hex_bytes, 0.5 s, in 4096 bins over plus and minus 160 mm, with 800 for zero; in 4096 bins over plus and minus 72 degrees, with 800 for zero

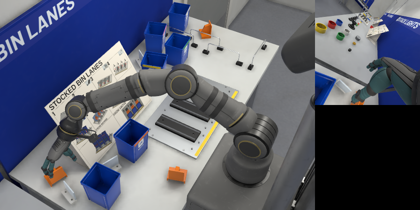R -309 977 632, 0 100 0, -75 0 -67, 76, tips 13 -5 105, 18 84 105, 4 83 105. Base. Camera 1159, -1 74 68, 100 1 0

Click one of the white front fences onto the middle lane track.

8008008008008008005998038A38028007498037FF7448007FF7FC800
